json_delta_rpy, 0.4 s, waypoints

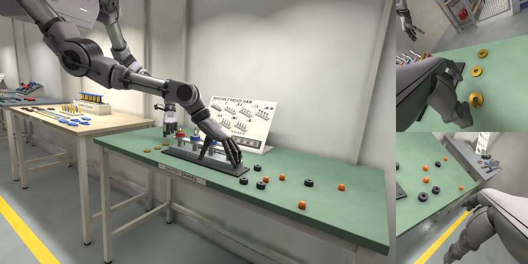R 622 8 983, 0 0 -100, 100 0 0, 96, tips 15 -12 123, 26 105 124, 5 106 125, -16 106 122, -40 102 103. L 242 447 911, 0 0 -100, -41 91 0, 29, tips 15 -16 108, 24 -77 109, 5 -43 74, -11 -40 66, -27 -38 59. Base. Camera 756 -685 1235, -28 93 -23, 95 30 5

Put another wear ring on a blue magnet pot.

{"right": {"position": {"x": 0.3, "y": 0.2, "z": 0.2}}, "left": {"position": {"x": -6.0, "y": 5.5, "z": -8.8}, "rotation": {"roll": 0.3, "pitch": 0.4, "yaw": 0.6}, "thumb": {"thumb_x": 0.0, "thumb_y": 0.2, "thumb_z": 0.0}, "index": {"index_x": -0.2, "index_y": -0.1, "index_z": 0.0}, "middle": {"middle_x": 0.0, "middle_y": -0.3, "middle_z": -0.2}, "ring": {"ring_x": -0.2, "ring_y": 0.1, "ring_z": -0.5}, "little": {"little_x": -0.3, "little_y": 0.0, "little_z": -0.5}}, "base": {"forward": 0.0, "left": 0.1, "turn_left": 0.0}}
